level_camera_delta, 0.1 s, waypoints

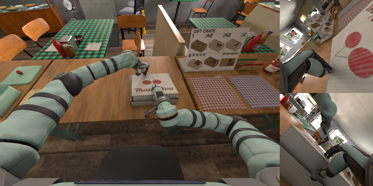R 84 445 305, -3 86 50, -6 -50 86, 44, tips 13 12 104, 17 68 105, 4 68 105. L 36 462 485, 8 99 7, -77 11 -63, 0, tips 10 -36 104, 16 -39 104, 3 -41 105. Base. Head 0 47. Camera 543, 0 82 57, 100 0 0

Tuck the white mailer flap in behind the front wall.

R500501502498500500496t500503500i500499500m500500500 L500503500500500500500t505489496i500507497m501503497 B500499500
